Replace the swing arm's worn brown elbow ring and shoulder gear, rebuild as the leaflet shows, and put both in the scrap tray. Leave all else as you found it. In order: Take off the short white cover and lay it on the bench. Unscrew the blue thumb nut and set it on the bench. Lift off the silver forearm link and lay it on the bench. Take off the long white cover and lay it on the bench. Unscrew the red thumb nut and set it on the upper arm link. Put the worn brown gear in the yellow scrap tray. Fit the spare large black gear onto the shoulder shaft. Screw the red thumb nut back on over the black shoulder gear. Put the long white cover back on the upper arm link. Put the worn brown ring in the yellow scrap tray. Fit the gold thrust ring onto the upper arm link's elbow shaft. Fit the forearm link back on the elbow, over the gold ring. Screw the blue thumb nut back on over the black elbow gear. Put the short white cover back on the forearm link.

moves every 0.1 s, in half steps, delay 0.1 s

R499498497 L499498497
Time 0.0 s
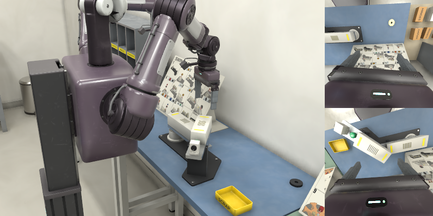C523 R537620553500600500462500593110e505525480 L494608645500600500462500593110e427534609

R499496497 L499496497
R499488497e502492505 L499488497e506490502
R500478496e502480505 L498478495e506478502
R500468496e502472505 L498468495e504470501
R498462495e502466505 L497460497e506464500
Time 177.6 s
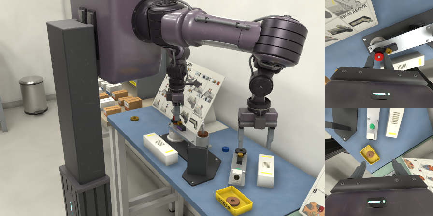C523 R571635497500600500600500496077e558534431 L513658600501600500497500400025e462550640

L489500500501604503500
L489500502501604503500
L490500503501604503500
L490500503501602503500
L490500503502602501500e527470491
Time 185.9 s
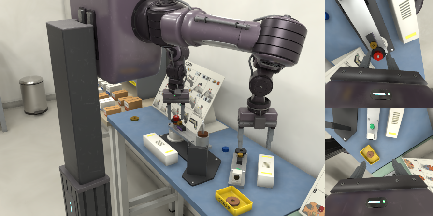C523 R571635497500600500600500496077e558534431 L512658600500600500400500503044e470540638

L499498502
hold
hold
hold
L497476501
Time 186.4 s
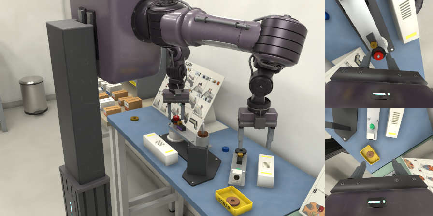C523 R571635497500600500600500496077e558534431 L512658600500600500400500503044e470540638

L495452496500498500534
L484446479500490500500
L472456460500480500500
L467476445500472500500
L462494437500468500500
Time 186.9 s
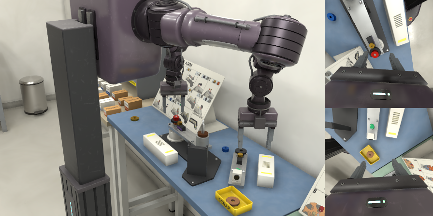C523 R571635497500600500600500496077e558534431 L509647594500600500400500492071e468535640

L458504433500466500500
L458508433500466500500e528526483
L458520433500466500500
L461536439500468500500
L469556452500476500500
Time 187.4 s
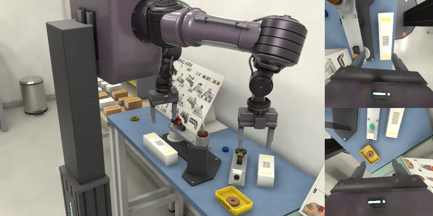C523 R571635497500600500600500496077e558534431 L498651575500600500408500460078e474543636

L479566471500484500500
L488550487
L495528496498498499500
L497512501
hold
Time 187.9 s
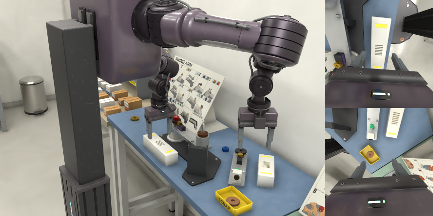C523 R571635497500600500600500496077e558534431 L494664570500600500413500451078e477555631

hold
hold
L498522499
L498546499
L498554499
L500552500e484544492
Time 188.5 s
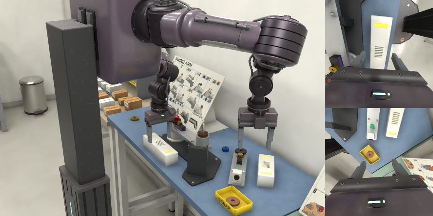C523 R571635497500600500600500496077e558534431 L494670570500600500413500451078e477559629

L497544501501500498500e481540495
L495530502
L497514501
hold
hold
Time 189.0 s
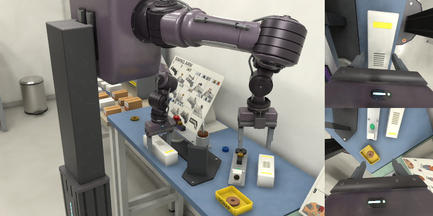C523 R571635497500600500600500496077e558535431 L494679570500600500413500451078e475565628

L498498499500500500460
L498498499500500500460
L497500501500500500460
L497500501500500500460
L497498501500500500460
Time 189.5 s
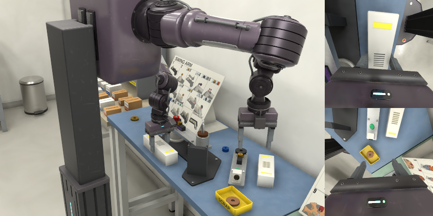C523 R571635497500600500600500496077e558535431 L495679570500600500413500451056e475565628

L497498501500500500490
L498500499500500500490
L498500499501500498490
hold
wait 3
L497478501
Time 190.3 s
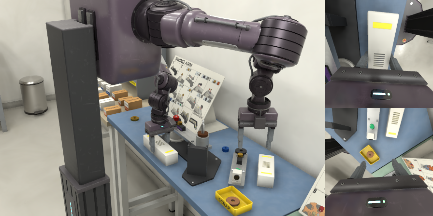C523 R571635497500600500600500496077e558535431 L495679570500600501413501451056e475565628

L497454501
L498430499
L498414499499500502500
L501408503
L508408507
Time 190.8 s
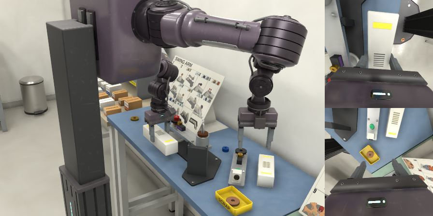C523 R571635497500600500600500496077e558535431 L495662570500600500413500451056e474555633

L524416515
L542428526
L559450537
L571472543
L575490545
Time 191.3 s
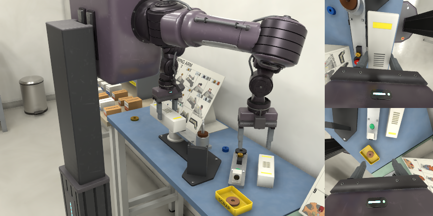C523 R571635497500600500600500496077e558535431 L504644575500600500413500451056e474545635

L572502542
L551514529
L524522515
L506518507
hold
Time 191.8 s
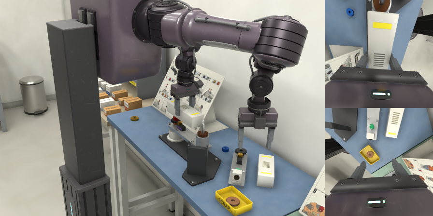C523 R571635497500600500600500496077e558535431 L521646585499600500413500451056e477544634

hold
hold
L498518499
L497538501
L497546501
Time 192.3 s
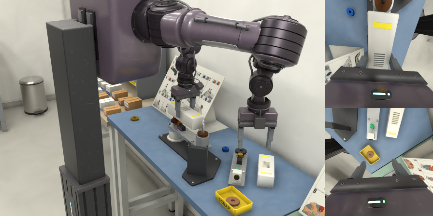C523 R571635497500600500600500496077e558535431 L521650585499600500413500451056e477547633

L497544501
L496534500
L496522499
L498516499
L497514501
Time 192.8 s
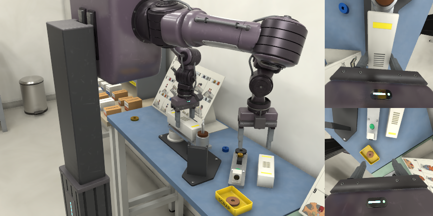C523 R571635497500600500600500496077e558535431 L521660585500600500413500451056e478552631

hold
hold
hold
L498510499e506500496
L498518499
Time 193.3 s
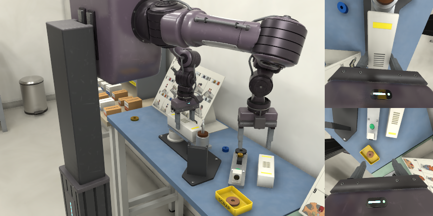C523 R571635497500600500600500496077e558535431 L521661585500600500413500451056e478552631

L498522499
L498522499
L498514499
L498506499
L498500499
